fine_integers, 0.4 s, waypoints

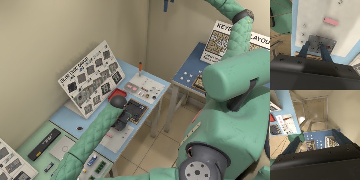R 543 -718 1226, 0 0 -100, 0 -100 0, 110. L 534 -25 840, 0 0 -100, 100 -8 0, 39. Camera 173 535 1978, 27 -57 -78, -90 -44 0
54305,-71780,122572,-31408,10,19,11000,53402,-2525,84046,-23034,-21345,22,3949

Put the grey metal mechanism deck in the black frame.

54331,-71801,122541,-31407,-2,20,11000,51234,-11252,84447,-23316,-21029,49,3656
